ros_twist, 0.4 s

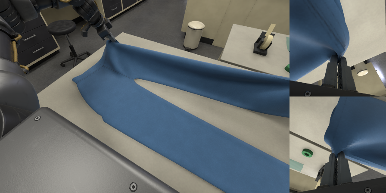R 689 -311 168, 51 5 -86, -59 74 -31, 3. L 635 540 113, 51 -6 -86, 60 73 31, 4. Base. Head 30 52. Camera 115 37 494, 53 31 -79, 50 -87 0

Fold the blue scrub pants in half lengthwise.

right_twist: {linear: {x: -0.066, y: -0.002, z: 0.040}, angular: {x: -0.15, y: -0.03, z: 0.45}}
right_gripper: {position: 0.002}
left_twist: {linear: {x: -0.038, y: 0.002, z: 0.021}, angular: {x: 0.15, y: -0.03, z: -0.44}}
left_gripper: {position: 0.003}
cmd_vel: {linear: {x: 0.000, y: 0.000}, angular: {z: 0.000}}
head: {pan: 0.00, tilt: 0.00}
